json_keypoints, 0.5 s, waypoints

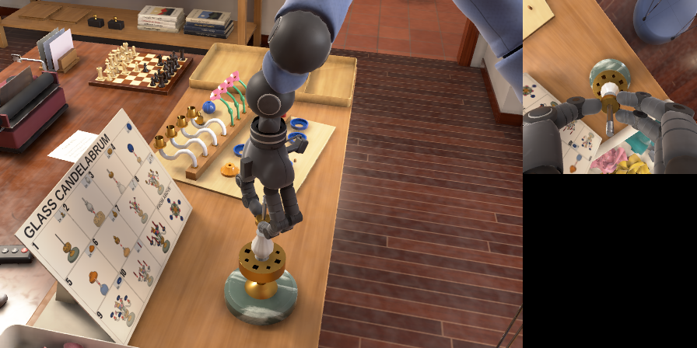R 600 -424 205, 0 0 -100, -11 99 0, 21, tips 0 -24 159, 15 19 160, -15 20 160. Base. Camera 961 223 861, -38 -71 -59, -89 46 3
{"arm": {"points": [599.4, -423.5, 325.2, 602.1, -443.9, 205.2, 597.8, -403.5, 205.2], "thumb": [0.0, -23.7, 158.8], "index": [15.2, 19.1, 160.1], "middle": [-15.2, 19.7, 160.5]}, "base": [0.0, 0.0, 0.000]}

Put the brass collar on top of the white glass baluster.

{"arm": {"points": [598.7, -423.6, 305.2, 601.0, -436.5, 185.2, 598.2, -410.8, 185.2], "thumb": [0.0, -15.7, 155.4], "index": [15.2, 11.2, 155.5], "middle": [-15.2, 11.9, 156.5]}, "base": [0.0, 0.1, 0.000]}
